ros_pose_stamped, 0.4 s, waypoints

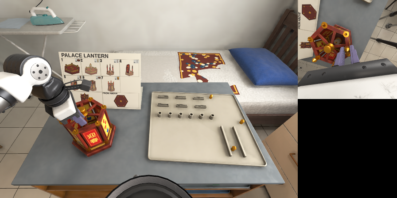R 536 231 234, 10 -15 -98, -86 -52 -1, 17. Base. Head 0 47. Camera 249 0 645, 68 0 -73, 0 -100 0
pose: {position: {x: 0.5358, y: 0.2305, z: 0.2340}, orientation: {x: 0.868, y: -0.490, z: 0.078, w: 0.040}}
gripper: {position: 0.0168}
base: {forward: 0.0000, left: 0.0000, turn_left: 0.000}
head: {pan: 0.001, tilt: 0.822}

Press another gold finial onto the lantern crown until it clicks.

pose: {position: {x: 0.5216, y: 0.2644, z: 0.2212}, orientation: {x: 0.868, y: -0.490, z: 0.076, w: 0.039}}
gripper: {position: 0.0000}
